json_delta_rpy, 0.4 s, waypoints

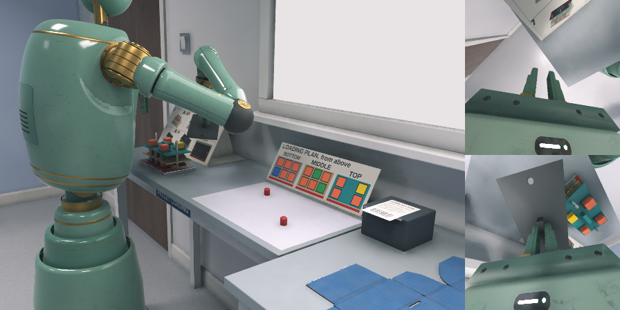R 396 -110 187, 6 21 -98, -81 58 7, 11. L 403 401 156, 1 0 -100, -77 -64 -1, 20. Base. Camera -352 -1349 441, 55 79 -25, 82 -57 0

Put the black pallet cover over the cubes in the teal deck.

{"right": {"position": {"x": 1.4, "y": 95.0, "z": 13.5}, "rotation": {"roll": -6.4, "pitch": 2.3, "yaw": 24.4}, "grip": 0.00}, "left": {"position": {"x": -0.1, "y": 0.0, "z": 0.0}}, "base": {"forward": 0.1, "left": 0.0, "turn_left": 0.0}}
